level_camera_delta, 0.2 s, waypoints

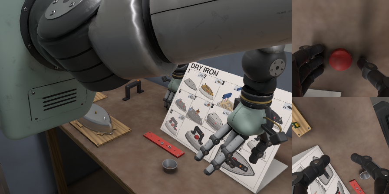R 221 373 447, 0 100 0, -97 0 -26, 36, tips 0 -28 145, 23 102 130, 0 26 146, -23 102 129. L 143 533 1020, 0 100 0, 76 0 65, 59, tips 0 39 145, 23 -38 146, 0 -38 146, -23 -38 146. Base. Camera 550, 0 43 90, 100 1 0

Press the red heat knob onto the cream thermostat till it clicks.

R500500501500499500501t500499500i500501500m500500500r500501499 L500500500500501501483t500490500i500510500m500510500r500510500
